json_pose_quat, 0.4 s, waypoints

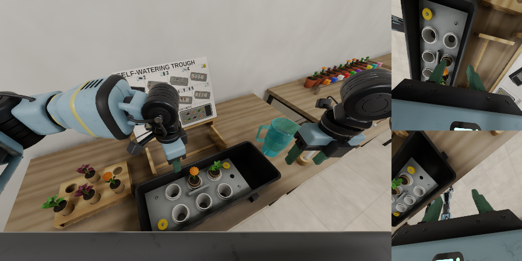R 350 -303 1073, 1 0 -100, 0 -100 0, 69. L 372 68 1033, 0 -1 -100, 90 43 0, 50. Base. Head 0 46. Camera 131 0 1415, 70 0 -72, 0 -100 0
{"right": {"position": [0.350, -0.303, 1.073], "rotation": [0.001, -1.000, 0.001, -0.003], "gripper": 0.069}, "left": {"position": [0.372, 0.068, 1.033], "rotation": [0.002, 0.534, 0.845, -0.003], "gripper": 0.050}, "base": [0.000, 0.000, 0.000], "head": [-0.001, 0.799]}

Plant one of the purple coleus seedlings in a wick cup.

{"left": {"position": [0.383, 0.233, 1.031], "rotation": [0.001, 0.524, 0.852, 0.003], "gripper": 0.055}}
